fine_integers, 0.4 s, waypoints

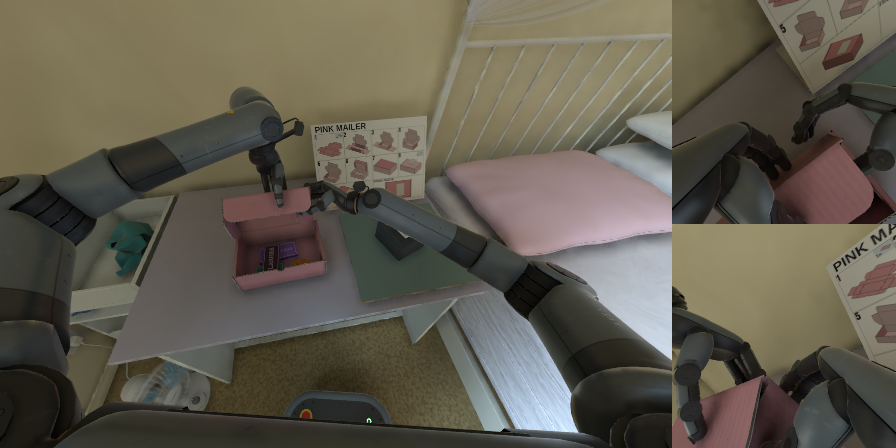R 593 126 932, -32 91 -26, 94 33 1, 46, tips 17 12 123, 26 75 125, 6 75 125, -15 75 121. L 566 174 964, -56 -15 -81, -78 -23 59, 52, tips 17 -11 124, 26 -79 125, 6 -80 125, -15 -76 121. Base. Head 3 48. Camera 129 4 1364, 67 4 -74, 5 -100 0
59282,12594,93193,-11103,-15750,-8556,4640,1700,1179,12267,2607,7473,12454,560,7466,12461,-1513,7541,12107,56623,17438,96449,20772,-15633,-5139,5157,1660,-1145,12388,2648,-7912,12487,560,-7993,12456,-1516,-7572,12077,0,0,0,524,8387

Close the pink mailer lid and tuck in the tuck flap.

59264,11721,93165,-11108,-15745,-8554,4104,1731,1766,12372,2597,7457,12439,560,7477,12457,-1531,7589,12103,56644,17449,96380,20776,-15612,-5142,3656,1750,-1870,12367,2656,-7697,12480,560,-7897,12446,-1522,-7447,12046,-2,0,1,554,8383
